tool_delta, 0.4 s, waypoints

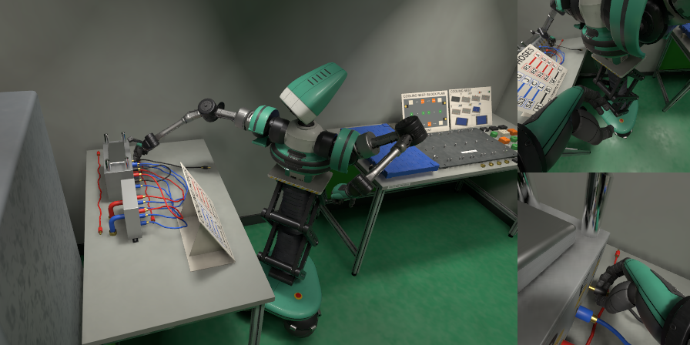R -585 1180 1797, -34 94 -6, -35 -6 93, 14, tips 15 32 125, 24 60 125, 6 61 125, -10 43 56, -22 42 51. L 427 950 1227, 34 92 22, 69 -9 -72, 29, tips 15 -25 124, 24 -69 125, 7 -68 125, -10 -40 66, -21 -39 60. Base. Camera 2093, 4 56 83, 100 -8 0

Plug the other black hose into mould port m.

R509499504498500506487t504523491i498490496m499489495r500500500l500500500 L500500500500500500501t500500500i500500500m500499500r500500500l500499499 B500500500
